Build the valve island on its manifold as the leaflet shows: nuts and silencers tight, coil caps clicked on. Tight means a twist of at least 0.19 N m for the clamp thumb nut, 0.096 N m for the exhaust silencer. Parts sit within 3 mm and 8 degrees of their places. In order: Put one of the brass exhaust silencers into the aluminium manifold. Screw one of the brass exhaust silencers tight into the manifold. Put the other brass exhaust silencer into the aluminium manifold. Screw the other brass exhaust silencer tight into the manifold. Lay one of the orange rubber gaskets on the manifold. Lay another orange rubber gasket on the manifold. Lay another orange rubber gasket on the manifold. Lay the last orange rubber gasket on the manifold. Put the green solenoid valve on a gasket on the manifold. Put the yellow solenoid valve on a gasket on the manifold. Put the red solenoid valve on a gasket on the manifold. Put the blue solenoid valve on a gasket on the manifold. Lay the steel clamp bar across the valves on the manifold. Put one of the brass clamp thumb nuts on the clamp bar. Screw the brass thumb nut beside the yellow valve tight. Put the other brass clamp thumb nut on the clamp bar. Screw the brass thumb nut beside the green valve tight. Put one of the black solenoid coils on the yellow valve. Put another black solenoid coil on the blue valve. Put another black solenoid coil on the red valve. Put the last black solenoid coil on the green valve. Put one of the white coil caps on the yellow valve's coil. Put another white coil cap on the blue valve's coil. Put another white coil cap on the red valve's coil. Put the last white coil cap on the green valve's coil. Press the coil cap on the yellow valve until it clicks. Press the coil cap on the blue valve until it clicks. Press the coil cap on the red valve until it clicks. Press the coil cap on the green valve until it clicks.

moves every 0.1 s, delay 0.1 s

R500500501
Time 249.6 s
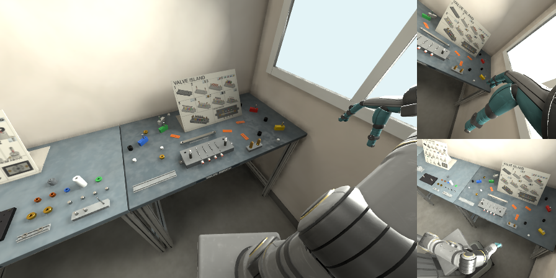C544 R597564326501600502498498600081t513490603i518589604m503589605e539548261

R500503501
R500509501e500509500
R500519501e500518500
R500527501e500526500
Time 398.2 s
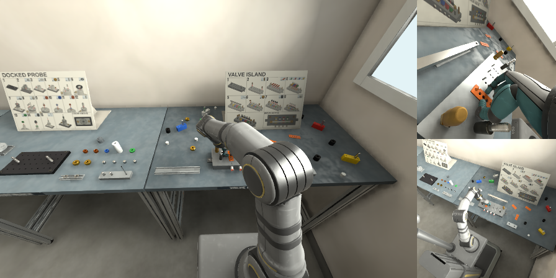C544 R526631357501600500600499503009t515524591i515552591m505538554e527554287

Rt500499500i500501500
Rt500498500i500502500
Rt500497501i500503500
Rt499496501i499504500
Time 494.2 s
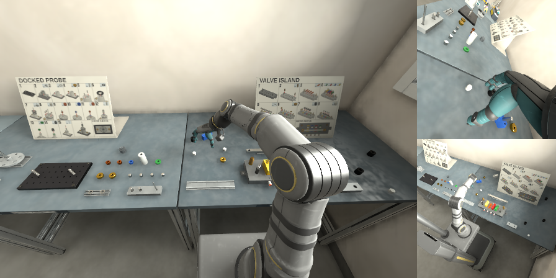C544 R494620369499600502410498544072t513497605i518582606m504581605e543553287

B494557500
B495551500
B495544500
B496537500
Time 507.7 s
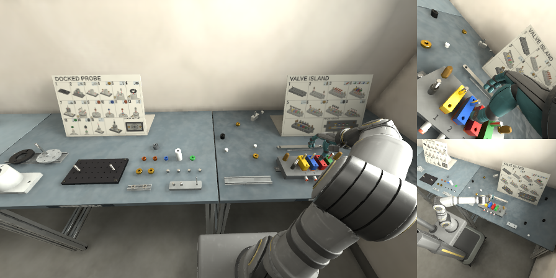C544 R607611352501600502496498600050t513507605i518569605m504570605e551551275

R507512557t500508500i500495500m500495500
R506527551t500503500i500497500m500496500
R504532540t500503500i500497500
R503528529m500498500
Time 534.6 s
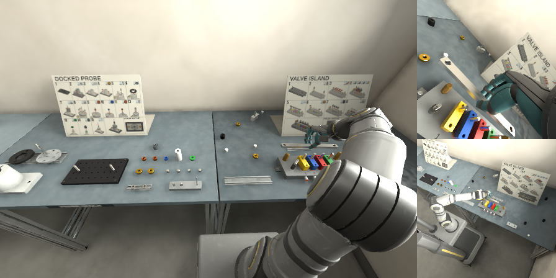C544 R601607352501600502499498600011t513527604i517550606m503550606e548549272

R525507478500499500500
R514505488
hold
hold
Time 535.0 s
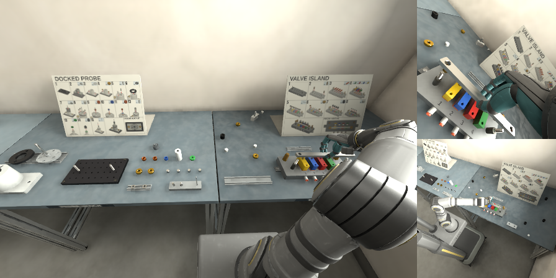C544 R611609343501600502498498600011t513527604i517550606m503550606e550550272

hold
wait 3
R499500501t501517494i500489496
hold
hold
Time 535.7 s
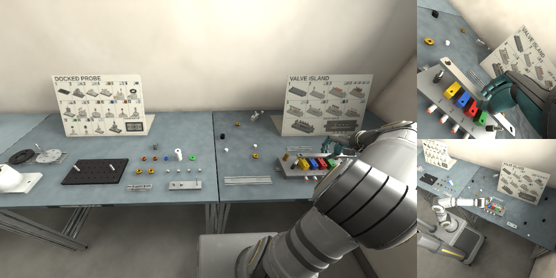C544 R611609343501600502498498600011t513527604i517550606m503550606e550550272

hold
hold
hold
hold
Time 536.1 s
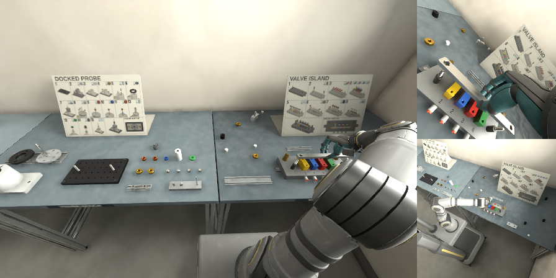C544 R611609343501600502498498600011t512527604i518550606m503551606e550550272

R500501500
R500503500
R500505500500501500500
R500505500
hold
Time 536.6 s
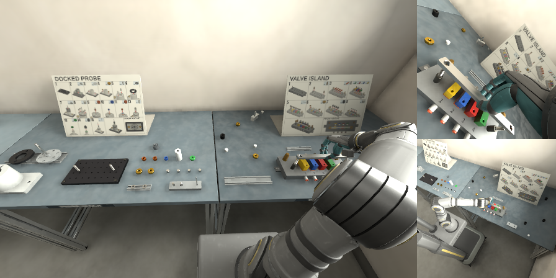C544 R611610343501600502498498600011t512527604i518550606m503551606e550550272

R500501501500501500500
hold
hold
hold
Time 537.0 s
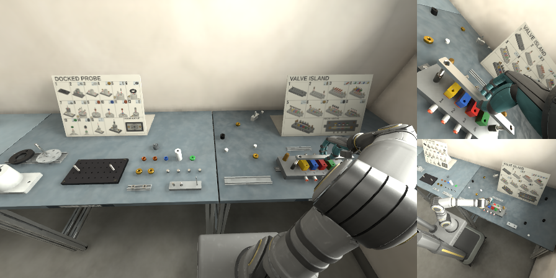C544 R611611343501600502499498600011t512527604i518550606m503551606e550550272

hold
hold
R500499500
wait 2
R500500500
R500502500
R500503500
R500503501
R500504501
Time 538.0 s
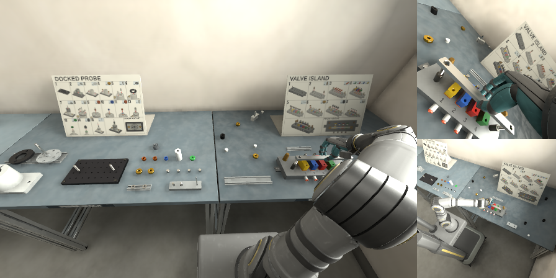C544 R611612343501600502500498600011t512527604i518550606m503551606e550550272

R500505501
R500507499505500500500
R500508498510500500500
R499509497516500501500
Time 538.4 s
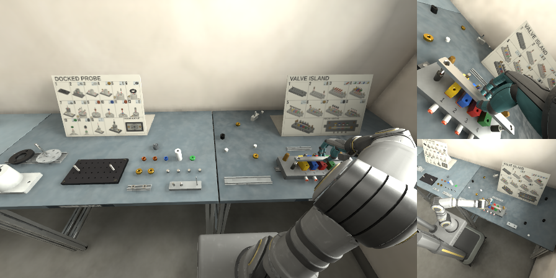C544 R611614343501600504499496600011t512527604i518550606m503551606e551550273

R499509497519500501500
R499510497515501500500
R499509499
R499508500
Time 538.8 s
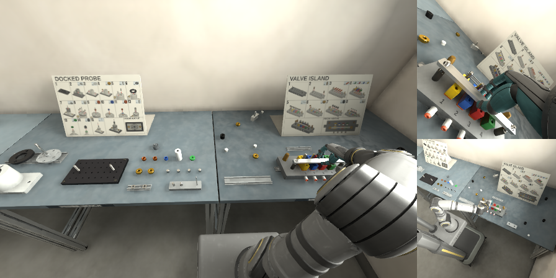C544 R611617343501597523500477597011t512527604i518550606m503551606e550550270

R500506501t502515495m500494498
hold
hold
Ri499491497
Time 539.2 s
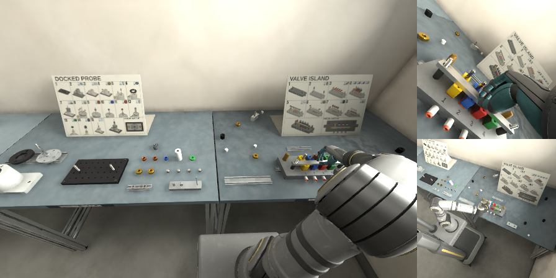C544 R611619343501597524500476597003t513532603i518547605m503549606e550550270

hold
hold
hold
hold
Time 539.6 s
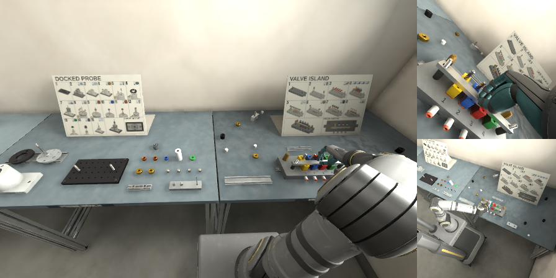C544 R611618343501597524500476597003t512532603i518547605m503550606e550550271

hold
R500505502t502509497i500492496m501495497
Rt501502499i500499498m500500498
Rt500493501i500507500m500505499
Rt500489502i500509501m500507500
Rt500488502i500510501
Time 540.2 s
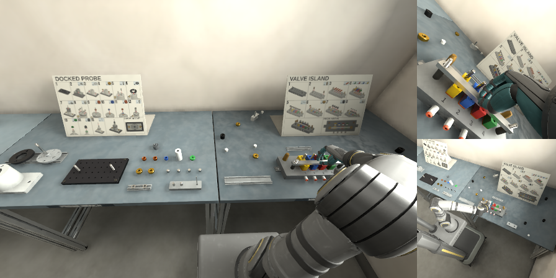C544 R611619343501597524500476597004t513533602i518548604m503551605e550550271

R500503502t500493501i500506500
Rt500498501i500502500m500501500
hold
R500498500
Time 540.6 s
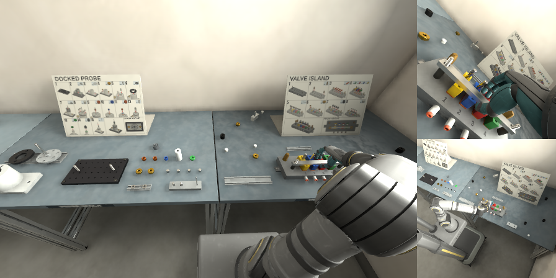C544 R611620343501597524500476597023t513522604i518557605m504557606e551550271

R500495501
R500490501498500500500
R500486502494500500500
R500482502488499500500
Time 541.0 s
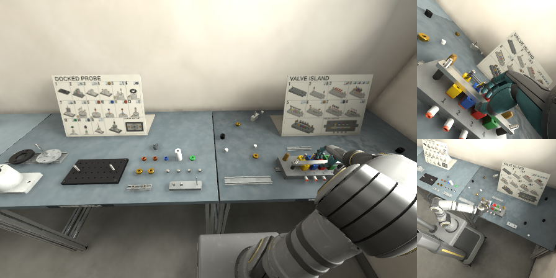C544 R611618343501597524500476597022t513522605i518557606m504556605e550550270

R501480504482499500500
R501483503481500500500
R501489502
hold
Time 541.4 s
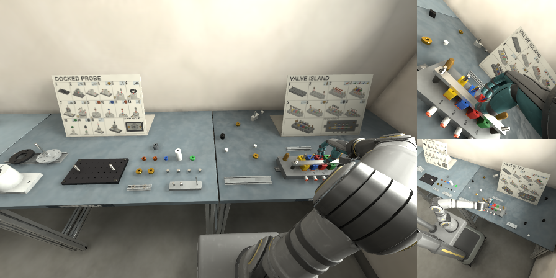C544 R611613343501600507499493600022t513522605i518557606m504556605e550550272

hold
hold
R500500501
R499499503t500499500i500501500m500501500
R491496511t500493500i500507500m500507500
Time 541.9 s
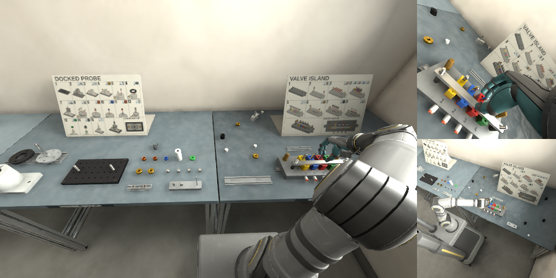C544 R611611343501600502500498600022t513522605i518557606m504556605e550550272

R480492522t500491500i500509500m500509500
R468491535i500507500
R459494544
R455499550
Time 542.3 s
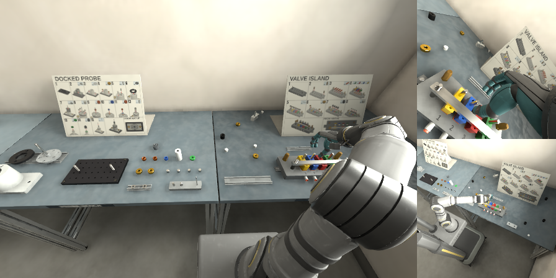C544 R604609351501600502500498600038t513514605i518565606m504565605e549550273

R454503551500499500500
R454504552
R454505552
R452505553
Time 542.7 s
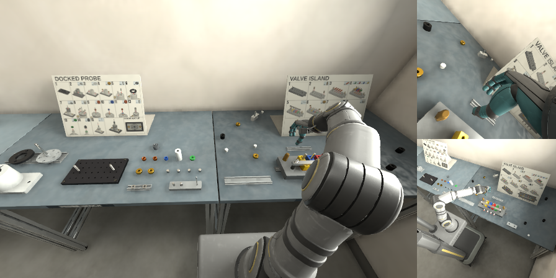C544 R589610368501600501499499600040t513513605i518565606m504566605e548550277

R452506553
R451507552
R452509551
R453511551
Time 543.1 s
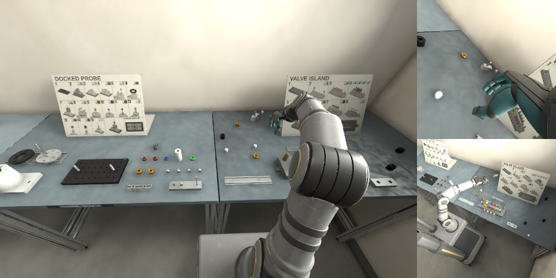C544 R573612385501600501499499600040t513513605i518565606m504566605e547553285

R454512552501499500500
R455514552
R455515551
R457516549
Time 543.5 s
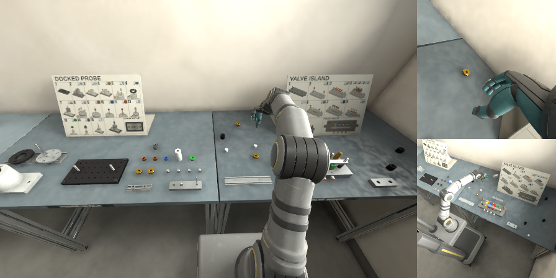C544 R558616403501600501498499600040t513513605i518565606m504566605e544560298

R460515546
R466514538
R474511529
R484507518
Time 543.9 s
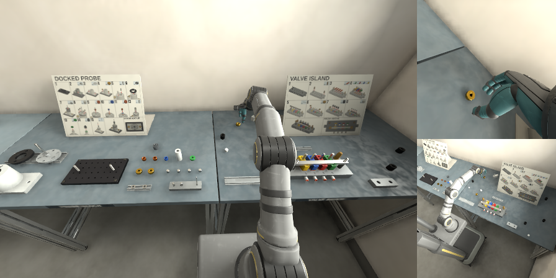C544 R545621417501600501498499600040t513513605i518565606m504566605e540572311

hold
R499501503500499500500
hold
hold
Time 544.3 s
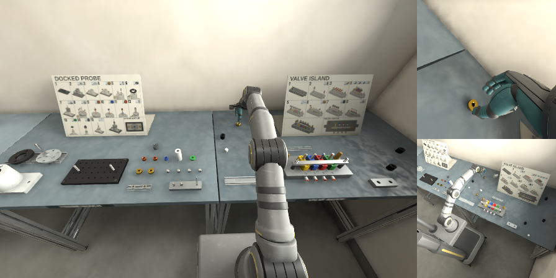C544 R542622421501600502498498600040t513513605i518565606m504566605e539577316

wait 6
R501499499
hold
hold
hold
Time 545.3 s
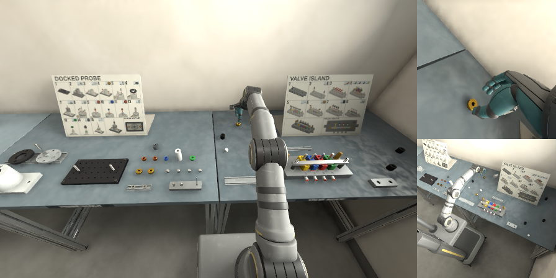C544 R542622421501600501497499600040t513513605i518565606m504566605e539577316

R503510500
R505519499
R505524499
R503520500
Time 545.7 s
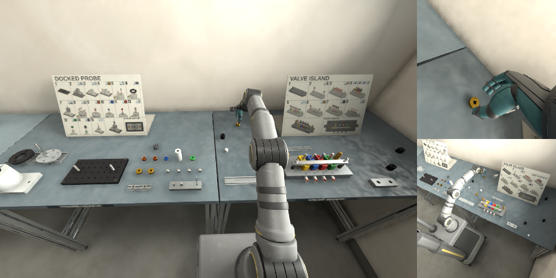C544 R543626421501600501497499600040t513513605i518565606m504566605e539577316

R502517501
R501515501
R501513500
R500509500
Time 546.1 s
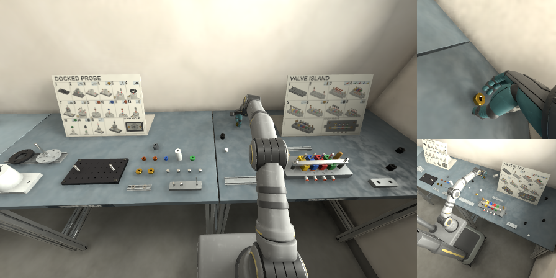C544 R543632421501600501497499600040t513513605i518565606m504566605e539578316

R500505500
hold
hold
Rt500506500i500497500m500497500
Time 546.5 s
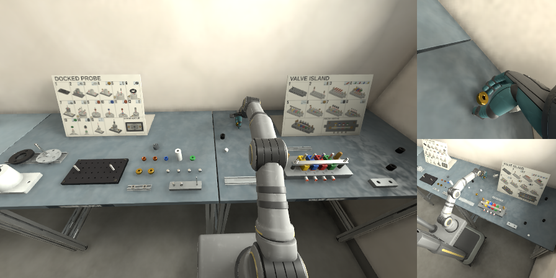C544 R543634421501600501497499600040t513513605i518565606m504566605e539578316

Rt500508500i500494500m500495500
Rm500495500
Rt500507500i500494500m500495500
Rt500506500i500494500m500495500
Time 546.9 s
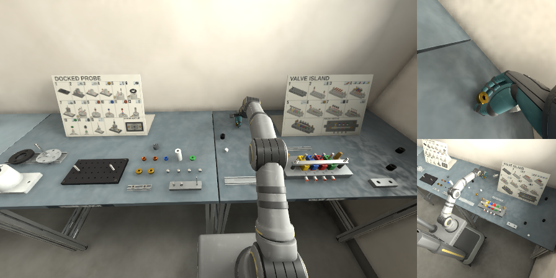C544 R543634421501600501497499600028t513520605i518560606m504561605e539578316

Rt500506500i500494500m500495500
Rt500502500m500494500
Rt500501499i500499499m500494500
Rt500505499i500496499m500499500
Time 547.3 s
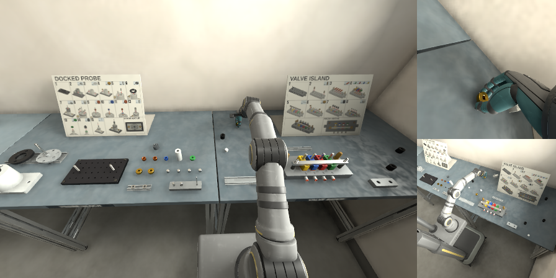C544 R543634421501600502497499600021t513523606i518556606m504556606e539578316

Rt501511498i499494499m500500499
Rt501515496i499492498m500499498
Rm500497498
Rt501511497
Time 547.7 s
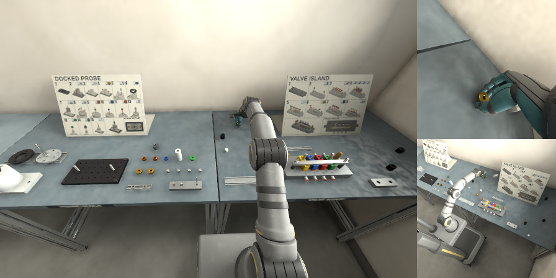C544 R543634421501600501497499600018t512525605i518556606m503556605e539578316

Rt501510497
hold
R501496499
R502491498500499500500
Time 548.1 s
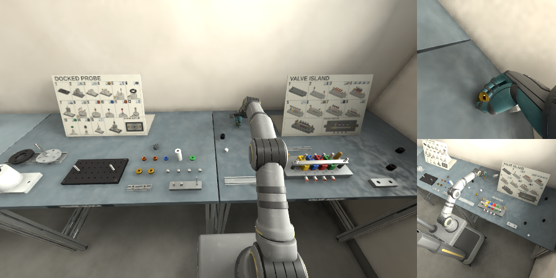C544 R543634421501600501497499600019t512525605i518556606m503556605e539578316

R507485493500496500500
R514480486500491500500
R523475478500484500500
R531469470500479500500
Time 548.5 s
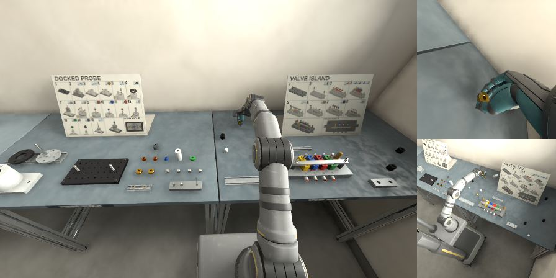C544 R546629418501600502492499600019t512525605i518556606m503556605e541576314

R537469464500475500500
R540474459500472500500t502512497i500491498
R542482456500469501500t502513497
R543490454499468501500t502514496m500496499
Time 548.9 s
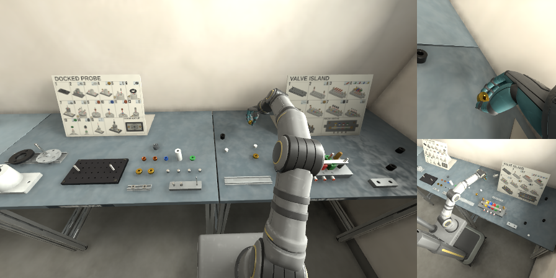C544 R557620406501600502464498593018t512525605i518555606m503556605e551568307

R542496455499469501500i499490497
R538501458499471500500t502513496
R528502467500478500500
R516502480500486501500
